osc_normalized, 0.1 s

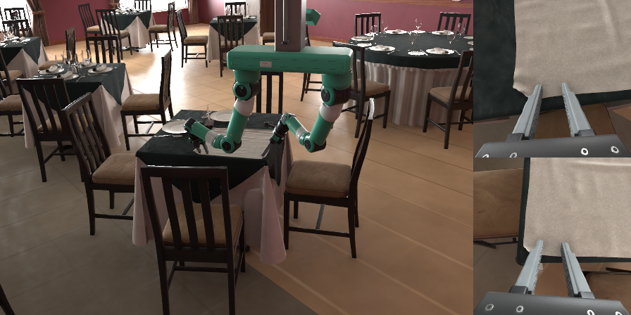R 253 192 761, -1 54 -84, 100 1 0, 31. L 188 524 761, 55 2 -84, 4 -100 1, 33. Base. Camera -1861 -416 1757, 85 31 -42, 33 -94 -4

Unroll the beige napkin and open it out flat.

[-0.013, 0.000, 0.000, 0.003, -0.002, -0.001, 0.13, -0.001, 0.015, 0.000, 0.000, 0.000, 0.000, 0.04, 0.000, 0.000, 0.000]
